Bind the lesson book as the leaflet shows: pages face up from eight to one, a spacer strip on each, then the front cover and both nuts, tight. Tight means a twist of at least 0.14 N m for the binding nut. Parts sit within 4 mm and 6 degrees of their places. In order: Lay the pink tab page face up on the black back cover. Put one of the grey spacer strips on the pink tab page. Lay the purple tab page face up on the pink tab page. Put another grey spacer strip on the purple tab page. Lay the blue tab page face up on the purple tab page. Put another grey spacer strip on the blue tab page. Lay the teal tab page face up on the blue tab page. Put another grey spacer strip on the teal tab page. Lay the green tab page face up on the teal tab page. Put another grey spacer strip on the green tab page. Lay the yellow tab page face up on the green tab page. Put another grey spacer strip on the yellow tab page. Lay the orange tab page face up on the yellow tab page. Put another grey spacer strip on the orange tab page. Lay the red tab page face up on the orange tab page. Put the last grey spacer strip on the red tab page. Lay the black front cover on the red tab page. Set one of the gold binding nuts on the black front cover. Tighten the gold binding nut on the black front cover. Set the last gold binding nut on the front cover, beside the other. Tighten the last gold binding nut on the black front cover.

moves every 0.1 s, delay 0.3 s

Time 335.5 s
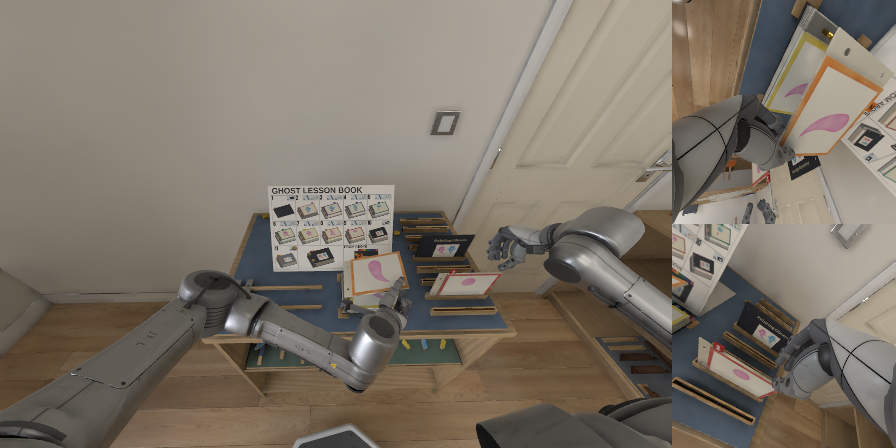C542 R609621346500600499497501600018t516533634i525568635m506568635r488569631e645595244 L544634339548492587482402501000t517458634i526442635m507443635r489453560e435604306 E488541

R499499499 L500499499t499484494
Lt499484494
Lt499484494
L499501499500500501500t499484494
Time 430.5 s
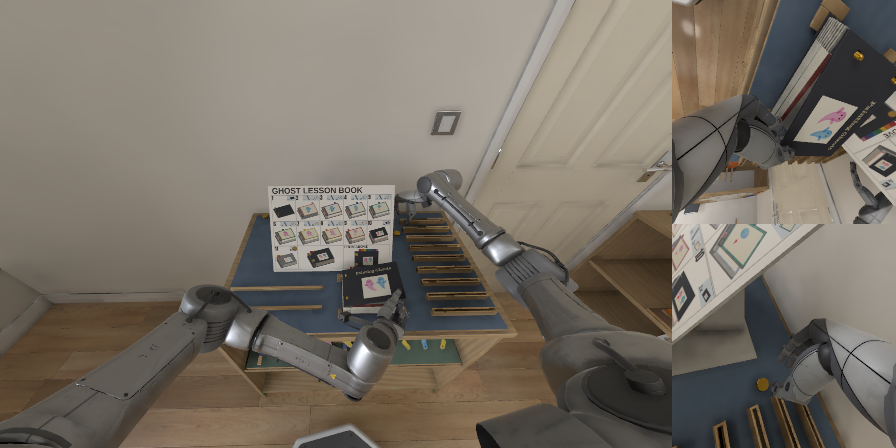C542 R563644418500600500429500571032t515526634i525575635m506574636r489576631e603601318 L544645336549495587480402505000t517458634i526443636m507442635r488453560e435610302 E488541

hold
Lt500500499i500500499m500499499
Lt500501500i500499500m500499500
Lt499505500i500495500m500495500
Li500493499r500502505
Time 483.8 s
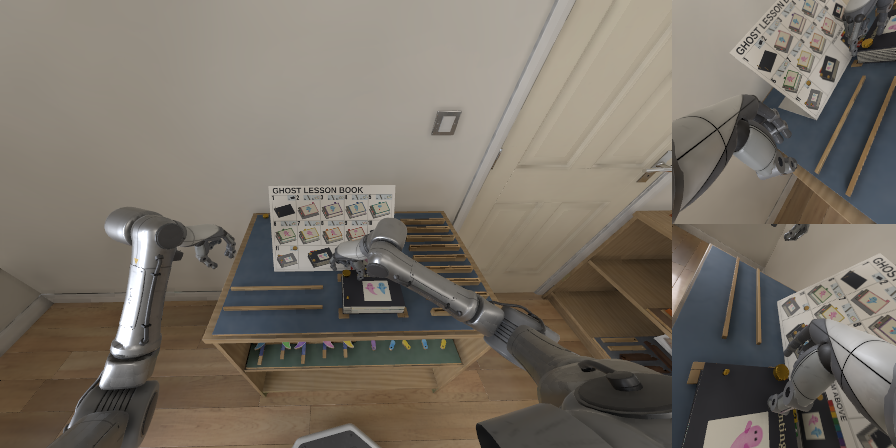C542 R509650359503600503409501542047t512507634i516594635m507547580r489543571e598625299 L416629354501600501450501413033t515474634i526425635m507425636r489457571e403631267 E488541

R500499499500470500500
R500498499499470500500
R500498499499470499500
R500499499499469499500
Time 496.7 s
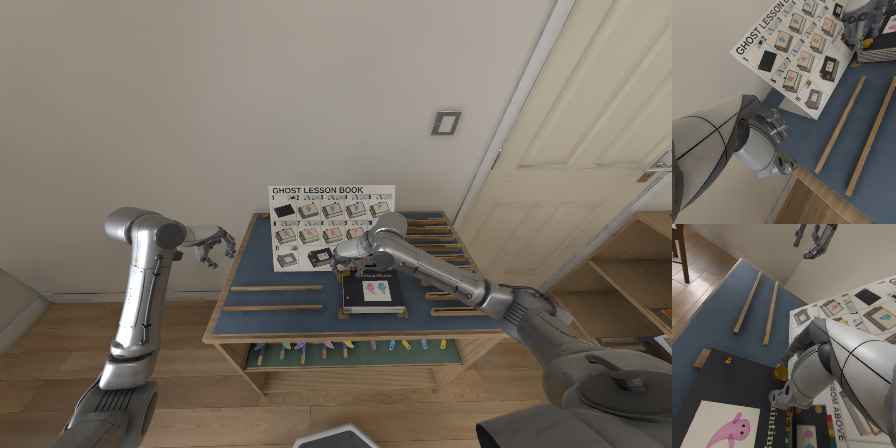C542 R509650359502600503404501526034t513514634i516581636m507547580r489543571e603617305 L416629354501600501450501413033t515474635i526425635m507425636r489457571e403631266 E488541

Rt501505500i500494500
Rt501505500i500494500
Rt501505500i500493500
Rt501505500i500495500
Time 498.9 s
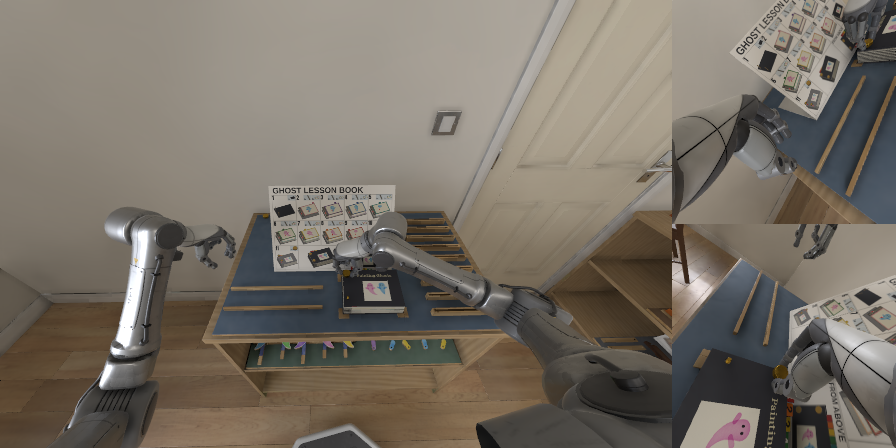C542 R509650359502600503404501526010t515531634i516567635m507547572r489544563e603617305 L416629354501600501450501413033t515474635i526425635m507425636r489457571e403631266 E488541

Rt501512497m499501498r500502499
Rt501512497
Rt501512497
Rt501512497
Rt501512497
Rt501512497
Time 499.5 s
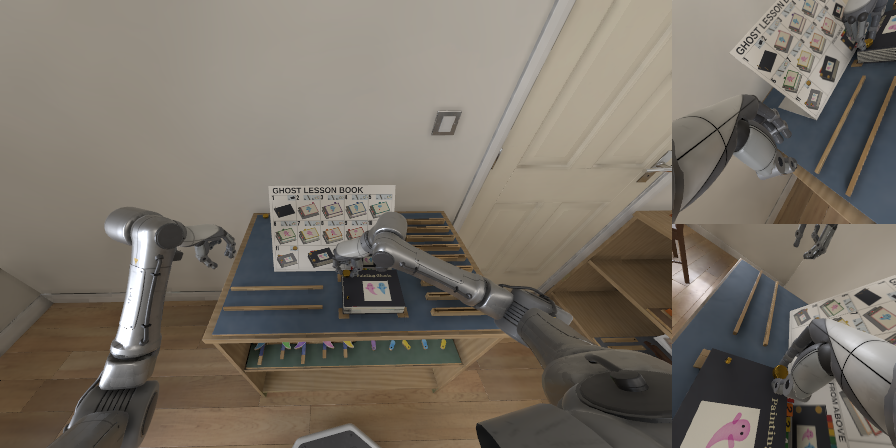C542 R509650359502600503404501526010t515531634i516567635m507548568r489546560e603617305 L416629354501600501450501413033t515474634i526425635m507425636r489457571e403631266 E488541

Rt501512497
Rt501512497
Rt501512497
Rt501512497
Rt501512497
Rt501512497
Rt501512497
Rt501512497
Rt501512497
Rt501512497
Rt501512497
R500499499500503500500t501512497
R500499499500510500500t501512497
R500499499500515500500t501512497
R500499499501516500500t501512497
R501499499501516500500t501513497
R500499498501516501500t501513497
R500499499501516501500t501512497
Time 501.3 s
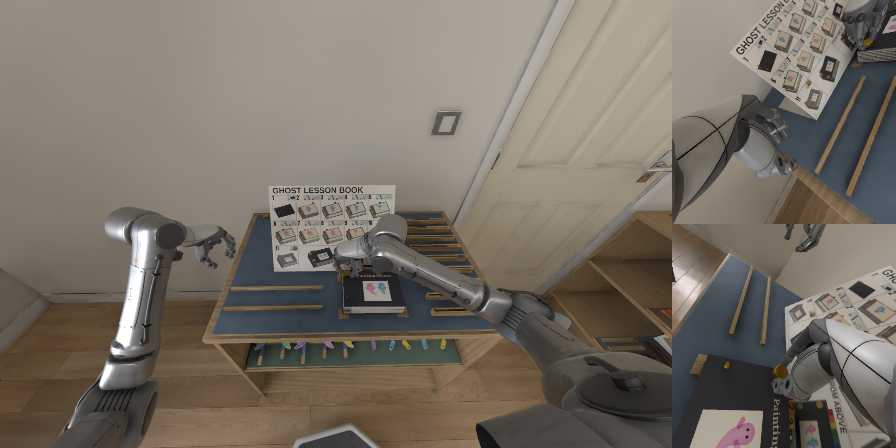C542 R509650359502600503407501537010t515531634i516567635m507548568r489547560e602619303 L416629354501600501450501413033t515474634i526425635m507425636r489457571e403631266 E488541

R500499499501516500500t501512497
R500499499500517500500t501512497
R500500499500517500500t501512497
R500500499501516500500t501512497
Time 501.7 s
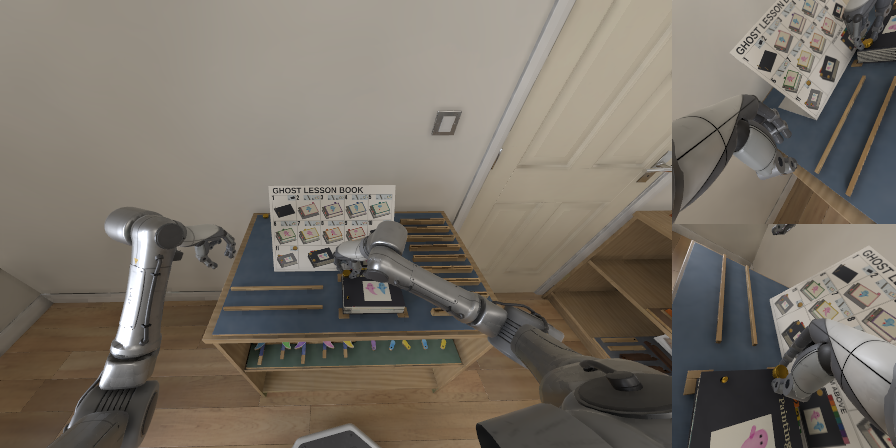C542 R509650359502600503418499557010t515531634i516568636m507548568r489547560e599625298 L416629354501600501450501413033t515474634i526425635m507425636r489457571e403631266 E488541

R500499498501516500500t501512497
R500499498501516500500t501512497
R500500499501516500500t501512497
R500500498501516500500t501512497
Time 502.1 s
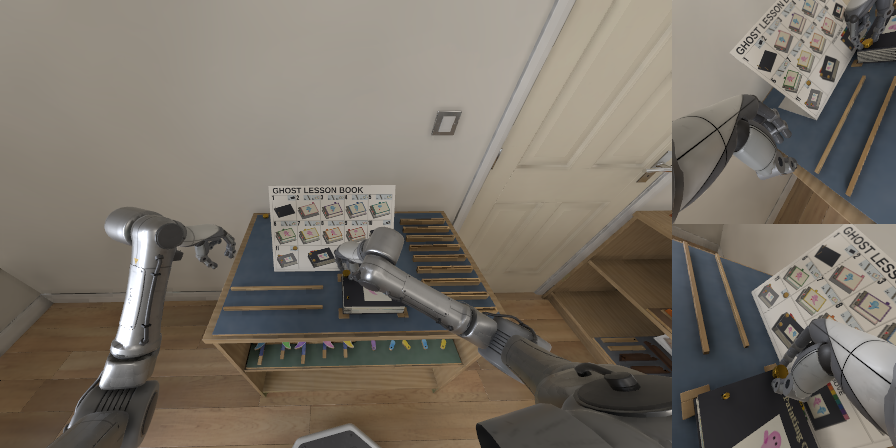C542 R509650359502600503434499575010t515531634i516567636m507548568r489547560e594630295 L416629354501600501450501413033t515474635i526425635m507425636r489457571e403631267 E488541

R500499499500516500500t501512497
R500499499500516500500t501512497
R500499499501516500500t500511497
R500500499501513500500t500512497i502486496
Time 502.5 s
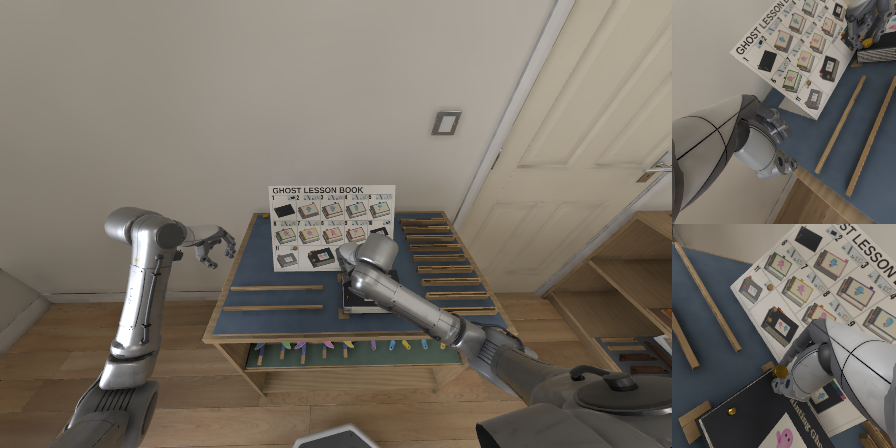C542 R509650359502600503453498588010t515532634i516568636m507548568r489547560e587635291 L416629354501600501450501413033t515474634i526425635m507425636r489457571e403631267 E488541

R500500499500507500500t500512497
Rt500512497
Rt500512497
Rt500512497
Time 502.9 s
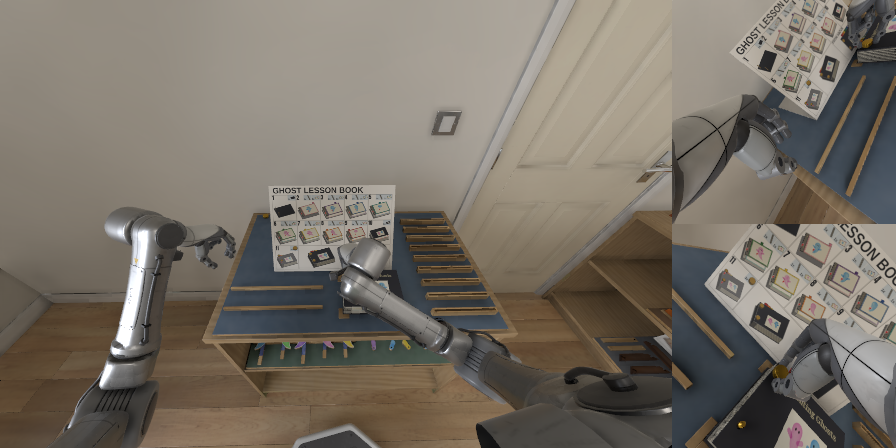C542 R509650359502600503473497596010t515532634i516568636m507548568r489547560e581638289 L416629354501600501450501413033t515474634i526425635m507425636r489457571e403631267 E488541

R500499499501507500500t500512497
R500499499501519501500t500512497
R500499499501529501500t500512497
R500499499501532501500t500512497
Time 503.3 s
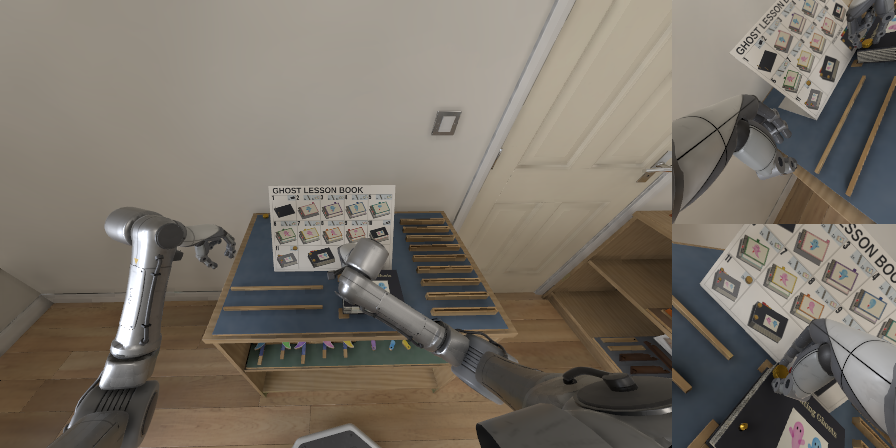C542 R509650359502600503475498597010t515532634i516568636m507548568r489547560e580638289 L416629354501600501450501413033t515474634i526425635m507425636r489457571e403631267 E488541

R500499499501533500500t500512497
R500500499501533500500t500512497
R500499498500527500500t500512497
R500499498500514500500t500512497
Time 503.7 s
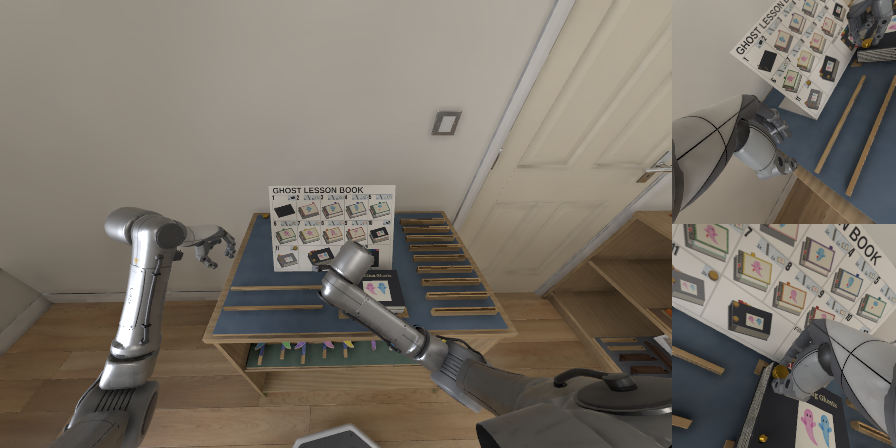C542 R509650359501600503508497600010t515531634i516568636m507548568r489547560e569642287 L416629354501600501450501413033t515474635i526425635m507425636r489457571e403631267 E488541

Rt500511497
Rt500511497
Rt500511497
Rt500505499i501493498
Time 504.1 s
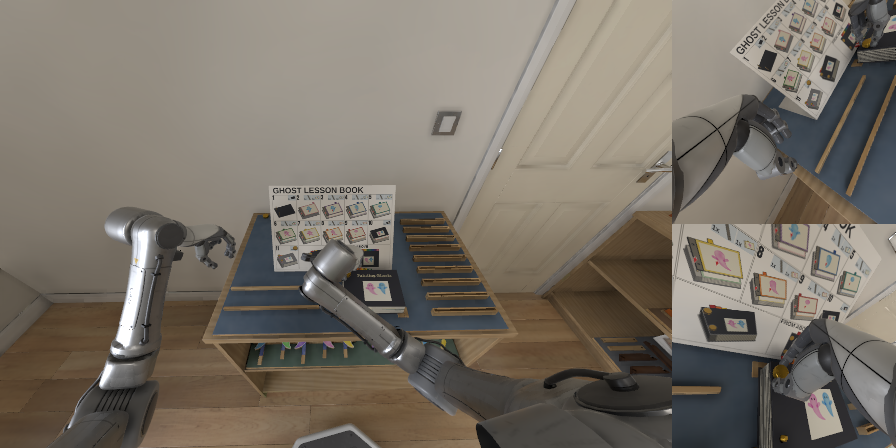C542 R509650358502600503542497591010t516532634i516568636m507548568r489547560e556643285 L416629354501600501450501413033t515474634i526425635m507425636r489457571e403631266 E488541

R501499499t500499500i500499500
Ri500501500
hold
Rt500499500
Ri500501500
Rt499496500i499504500
hold
Rt500498500i500503499m500499503r500499503
Rt500501500m500500505r500497506
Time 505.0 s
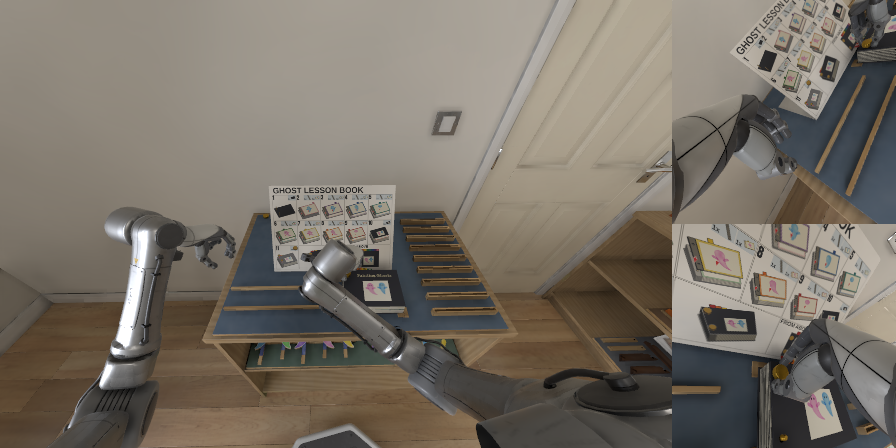C542 R509650358502600503542496591013t515530634i516570636m507548568r489547560e556643286 L416629354501600501450501413033t515474634i526425635m507425636r489457571e403631267 E488541

Rt500501500i501500500m500497506r500497507
Ri500499500m500499507r500498507
Rm500501505
Rm500501504r500500503
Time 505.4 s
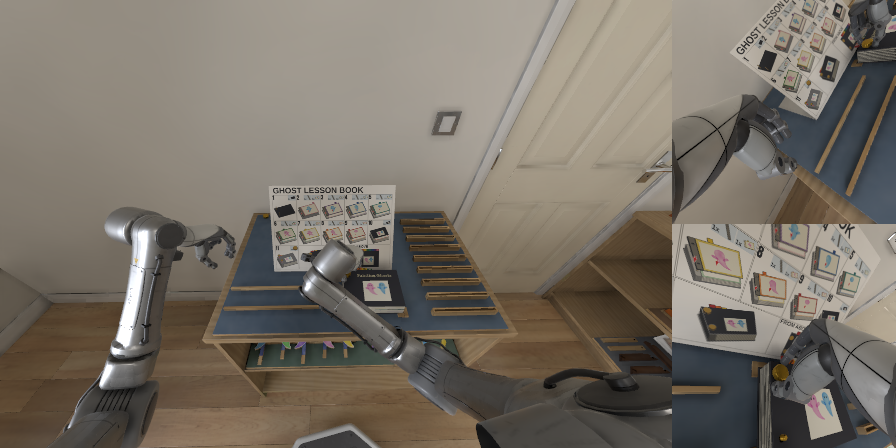C542 R509650358502600503542496591018t515527634i516574636m507548569r489546562e556643286 L416629354501600501450501413033t515474634i526425635m507425636r489457571e403631267 E488541

hold
Rm500500502
Rm500500502
hold
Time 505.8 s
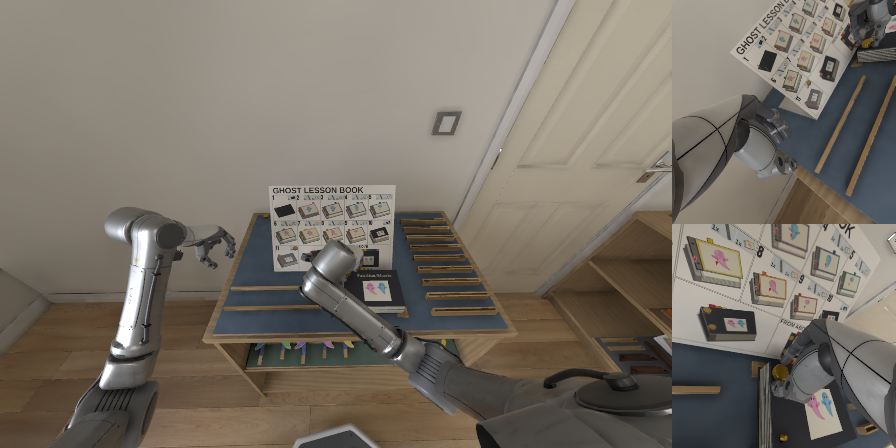C542 R509650358502600503542496591016t515528634i516574636m507547578r489543571e556643286 L416629354501600501450501413033t515474634i526425635m507425636r489457571e403631267 E488541

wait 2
R500499499500493500500
R500499499500481500500
R501499499499471499500
R502499499499468499500
R501499499500467500500
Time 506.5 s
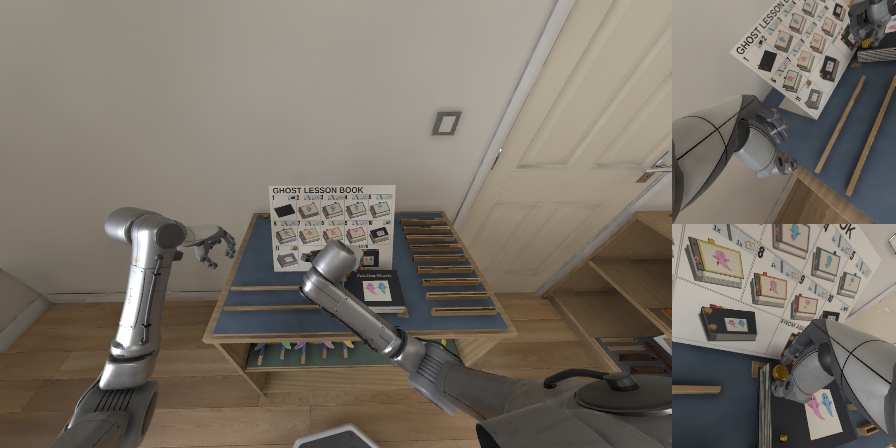C542 R508650358502600503539496592016t515528634i516574636m507546580r489543571e557643286 L416629354501600501450501413033t515474635i526425635m507425636r489457571e403631267 E488541

R501499499500467500500
R501499499499467500500
R501499499499467500500
R500499499499467500500
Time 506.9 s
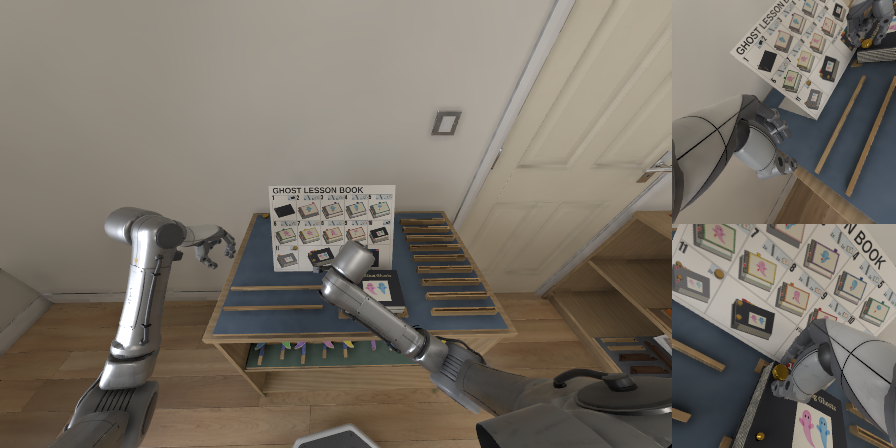C542 R509650358503600503498497600016t515528634i516574635m507546580r489543571e570642286 L416629354501600501450501413033t515474634i526425635m507425636r489457571e403631267 E488541

R501499499500512500500
R501499499501525501500
R497499497
hold
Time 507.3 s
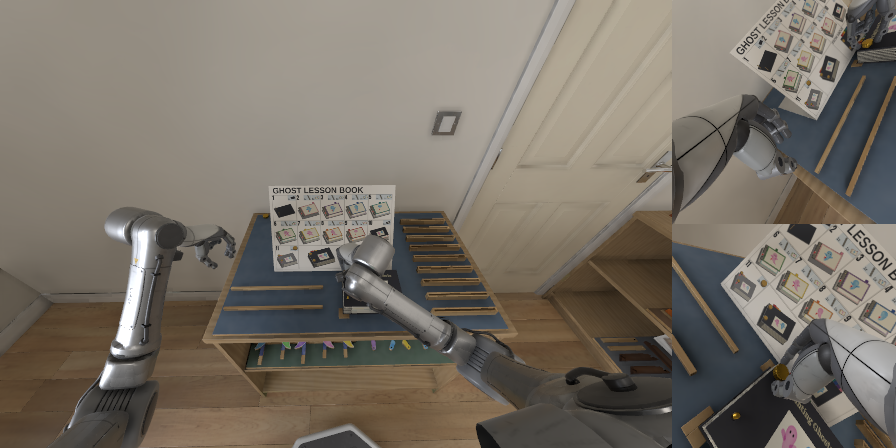C542 R509650358503600503459499591016t515528634i516574635m507546580r489543571e584637290 L416629354501600501450501413033t515474634i526425635m507425636r489457571e403631267 E488541

R501499500
R501499500500501500500t499496500i500503500
R501499499500503500500t499493500i500506500
R500499499500504500500t499491500i500509500
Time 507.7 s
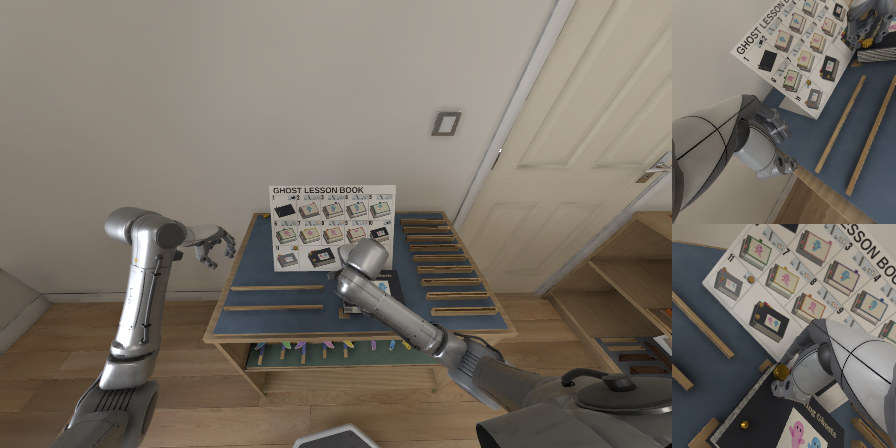C542 R509650358503600503474498596016t515528634i516574635m507546580r489543571e578640287 L416629354501600501450501413033t515474634i526425635m507425636r489457571e403631267 E488541

R500499499500504500500
R500499499500504500500i500503500
R500499499500505500500
R500499499500505500500
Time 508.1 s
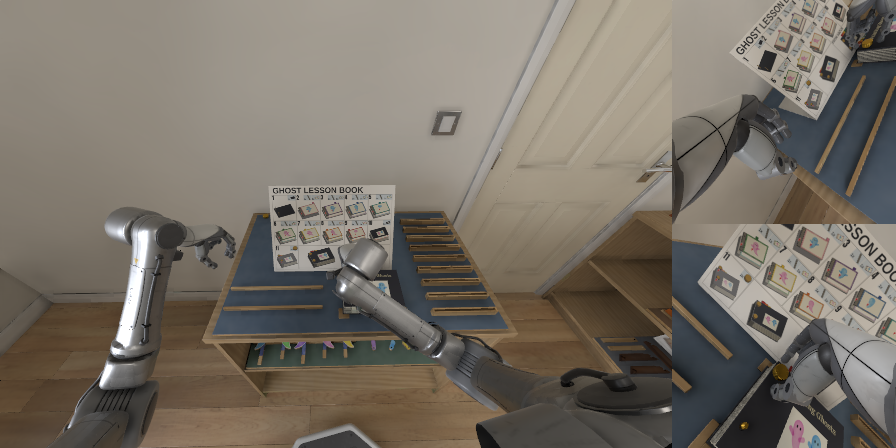C542 R509650358503600503477498597026t514521634i516580636m507547580r489543571e577640287 L416629354501600501450501413033t515474634i526425635m507425636r489457571e403631267 E488541

R500499499501504500500
R501499499501504500500
R501500499500503500500
hold
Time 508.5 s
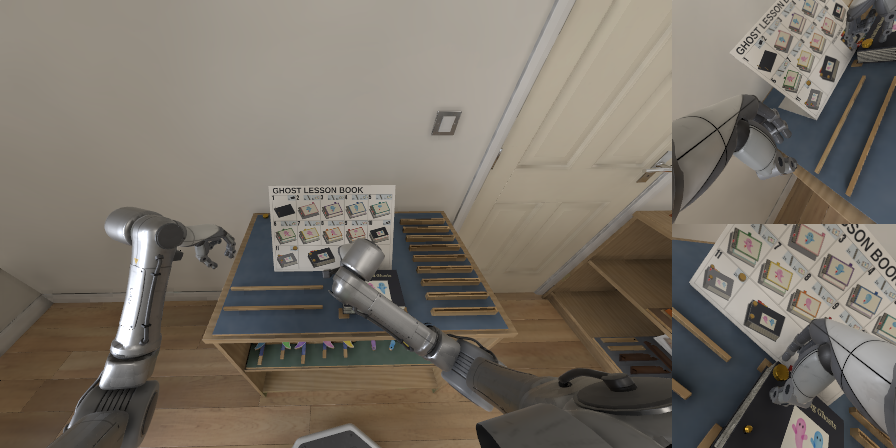C542 R509650358503600502483498599030t513518634i516583636m507547580r489543571e574641287 L416629354501600501450501413033t515474634i526425635m507425636r489457571e403631267 E488541

hold
hold
hold
hold
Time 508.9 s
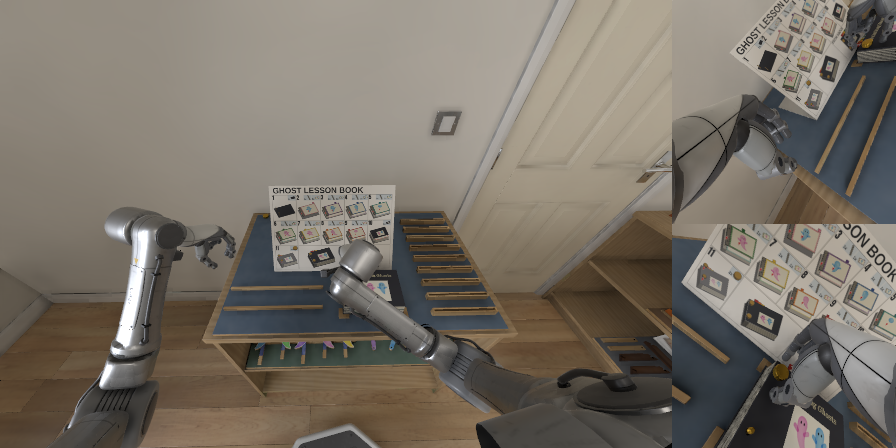C542 R509650358503600503487498599030t513518634i516583636m507547580r489543571e573641286 L416629354501600501450501413033t515474635i526425635m507425636r489457571e403631267 E488541

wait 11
R501499499500494500500
R501499499500482499500
R501500499499473499500
R501499499499470500500
R501499499499470500500
R500498499500470500500
